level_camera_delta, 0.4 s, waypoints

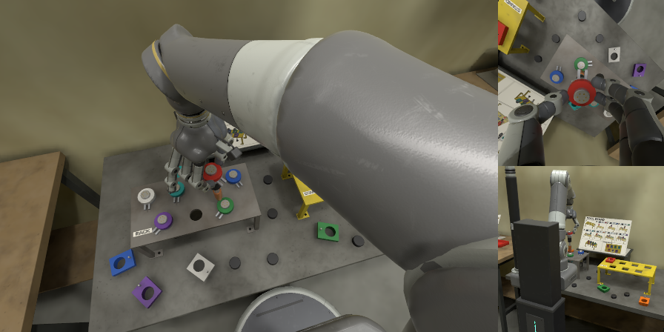R -99 482 304, 0 100 0, -66 0 -75, 44, tips 0 -34 176, 30 26 177, 0 34 178, -30 95 176. Base. Camera 839, 0 84 54, 100 0 0

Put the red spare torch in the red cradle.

R641499580500538499486t500515496i500493498m500484496r500500500 B500500500
